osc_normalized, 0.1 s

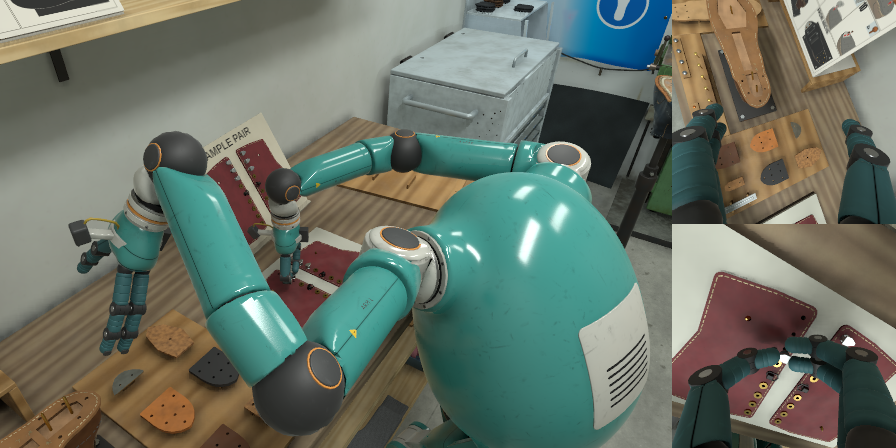R 392 236 860, 0 0 -100, 75 -67 0, 6, tips 0 -13 129, 12 9 130, -12 12 131. L 244 625 1129, 20 54 -82, 98 -7 19, 126, tips 0 75 145, 12 -74 147, -12 -74 147. Base. Camera -338 676 1611, 64 -50 -58, -62 -79 0

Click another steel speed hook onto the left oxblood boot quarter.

[0.000, 0.000, 0.000, 0.000, 0.000, 0.000, 0.94, 0.000, -0.003, 0.006, 0.000, 0.000, 0.000, 0.000, 0.000, 0.000, 0.000, 0.000, 0.000, 0.000, 0.000, 0.000, -1.00, 0.000, 0.000, 0.000, 0.000, 0.000, 0.000, 0.000, 0.000, 0.000, 0.000, 0.000, 0.000]
